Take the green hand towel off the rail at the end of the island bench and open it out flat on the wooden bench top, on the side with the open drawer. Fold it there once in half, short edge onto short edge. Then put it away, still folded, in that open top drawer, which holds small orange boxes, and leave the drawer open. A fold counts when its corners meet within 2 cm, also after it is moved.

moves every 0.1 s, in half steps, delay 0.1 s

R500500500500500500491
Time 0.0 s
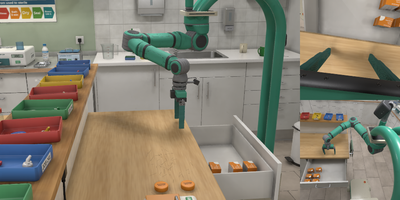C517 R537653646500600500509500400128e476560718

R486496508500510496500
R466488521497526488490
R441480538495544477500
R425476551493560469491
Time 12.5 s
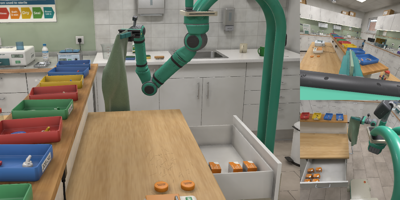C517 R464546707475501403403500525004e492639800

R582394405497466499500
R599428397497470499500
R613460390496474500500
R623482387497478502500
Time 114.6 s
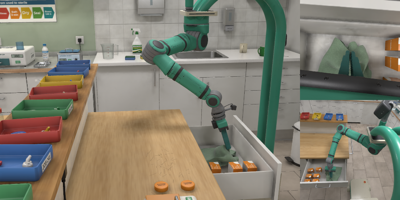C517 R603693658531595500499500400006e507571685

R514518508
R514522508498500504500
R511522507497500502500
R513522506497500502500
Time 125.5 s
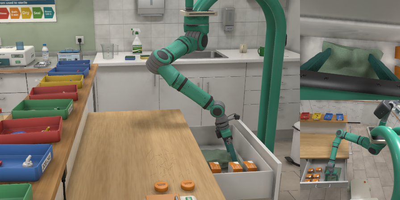C517 R609707661533595499502498400126e510582684

R481504538503492501500
R483504537503494501500
R485502533501494502500
R489502523
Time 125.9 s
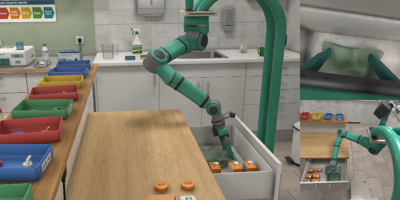C517 R605707668533595500507498400126e506581686

R493502516503498501500
R496496509502498499500
R498486504
R499476503503498501500
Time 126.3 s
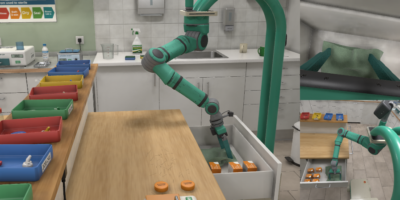C517 R604705670533594501508498400126e505580687

R501470497503494501490
R499472487500486500487e514458484
R497478476500478500473e522458479
R496484470501472502500
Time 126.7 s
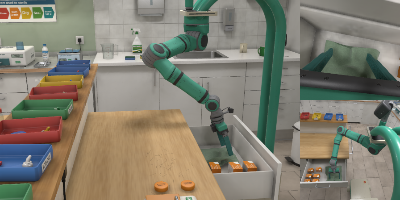C517 R604700668532595505518499402098e508572684

R495488465501468502485
R496488463501466502500
R494488464501466502485
R495488465500466500500
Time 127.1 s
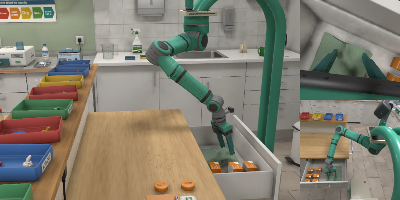C517 R603697660529595513541500409068e512571682

R495488465500466500492
R496490470501472502500
R496494479501480502500
R498496489500490500500
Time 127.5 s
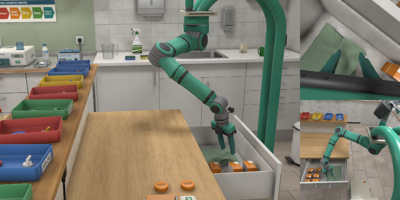C517 R602695654525595519558501419060e515573680

hold
R500500500
hold
R502502499498500501496
R505506497500498504500
